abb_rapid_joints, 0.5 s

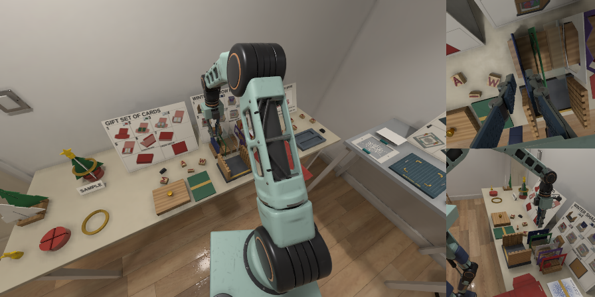R joints -11 44 7 79 -5 57 -2, 595 153 170, -1 0 -100, 36 -93 0, 20. Torso joints 405. Base. Camera -2 132 737, 65 -3 -76, -5 -100 0
MoveAbsJ [-11.0,44.5,6.6,78.9,-5.5,57.5,-2.4], vmax, fine, tool0;
g_MoveTo 20.0;
Set_torso [405.0];
Set_base [0.0,0.0,0.0];

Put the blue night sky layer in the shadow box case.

MoveAbsJ [-11.1,45.1,6.5,79.7,-5.5,55.5,-2.3], vmax, fine, tool0;
Set_base [-0.1,0.0,0.0];
